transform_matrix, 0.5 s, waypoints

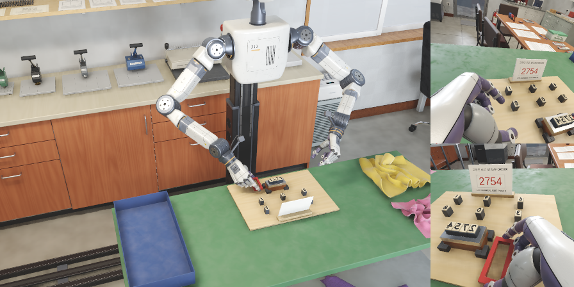R 515 -176 34, 6 65 -75, 100 -9 0, 53, tips 15 1 125, 15 93 126, 7 44 65, -9 41 58, -21 40 53. L 560 94 128, 0 -77 -64, -100 0 0, 28, tips 15 -17 124, 15 -76 126, 6 -43 74, -10 -40 66, -22 -39 59. Base. Camera 1942 -804 1260, -80 25 -55, 30 95 -1
right matrix: 0.068 0.996 0.059 0.515 0.752 -0.090 0.653 -0.176 0.656 0.000 -0.755 0.034; gripper: 0.053; thumb: 0.015 0.001 0.125; index: 0.015 0.093 0.126; middle: 0.007 0.044 0.065; ring: -0.009 0.041 0.058; little: -0.021 0.040 0.053
left matrix: -0.003 -1.000 -0.001 0.560 -0.643 0.003 -0.765 0.094 0.765 -0.002 -0.643 0.128; gripper: 0.028; thumb: 0.015 -0.017 0.124; index: 0.015 -0.076 0.126; middle: 0.006 -0.043 0.074; ring: -0.010 -0.040 0.066; little: -0.022 -0.039 0.059
base: 0.000 0.000 0.000

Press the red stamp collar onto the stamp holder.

right matrix: 0.412 0.839 0.355 0.525 0.632 -0.543 0.552 -0.149 0.656 -0.003 -0.754 0.090; gripper: 0.038; thumb: 0.016 0.036 0.122; index: 0.017 0.056 0.122; middle: 0.007 0.045 0.063; ring: -0.010 0.042 0.056; little: -0.021 0.041 0.052
left matrix: -0.003 -1.000 -0.002 0.560 -0.653 0.003 -0.757 0.094 0.757 -0.001 -0.653 0.128; index: 0.016 -0.076 0.126; little: -0.021 -0.039 0.059
